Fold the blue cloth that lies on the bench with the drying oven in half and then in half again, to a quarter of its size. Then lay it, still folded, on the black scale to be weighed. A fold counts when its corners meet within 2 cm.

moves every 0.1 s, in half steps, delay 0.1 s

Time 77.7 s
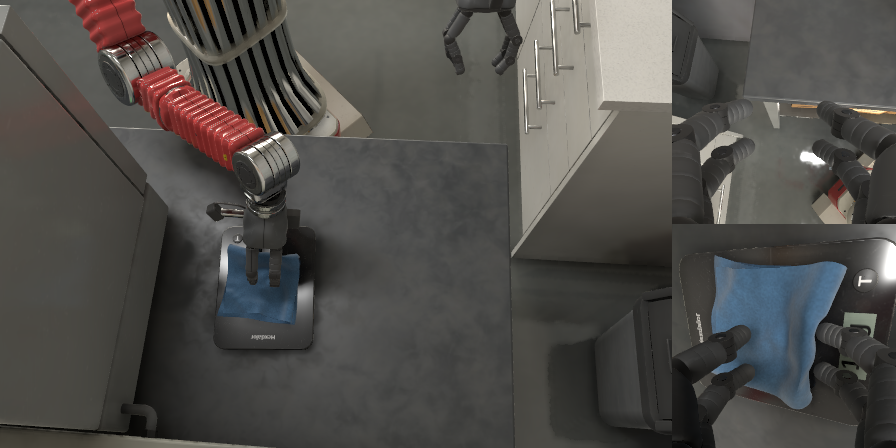C569 R458743324485593467500533594051t518467647i518533646m482533646r482466646e408706398 L551718402497581441400500504049t518533647i518467647m482467647r482533647e557666519

R498470502
R504456506
R515444515498500498500
R540446538496500494500
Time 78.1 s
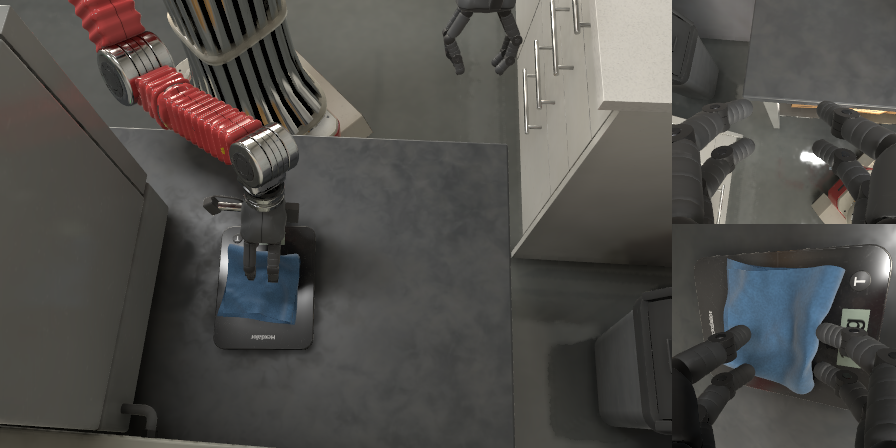C569 R458736325486593467500534594050t518467647i518533646m482533646r482466646e409705398 L551718402498581441400500504049t518533647i518467647m482467647r482533647e557666519

R563458559496498492500
R579472573496496490500
R583484575496496490500e544514540
R585496575498496488500e546514544
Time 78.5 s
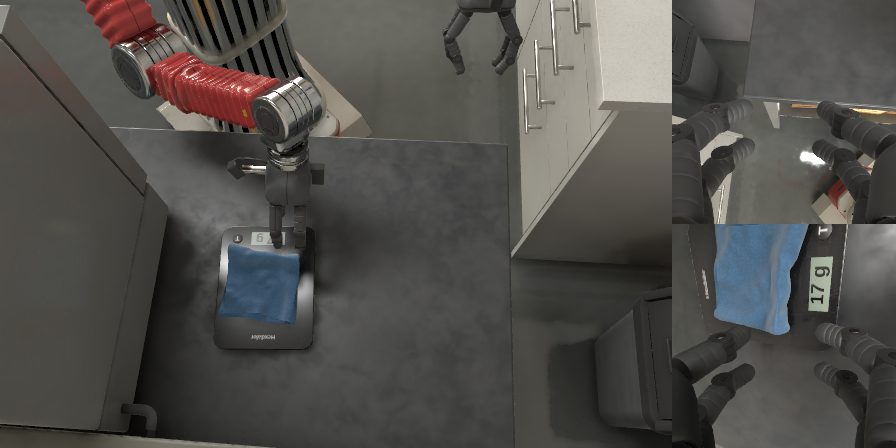C569 R472729337492593463501537593050t518467647i518533646m482533646r482466646e414705401 L551718402498581441400500504049t518533647i518467647m482467647r482533647e557666519

R583498575498494488500e542508542
R583500573500494488500e540504540
R579502571500492490500e540504540
R564504557500494492500
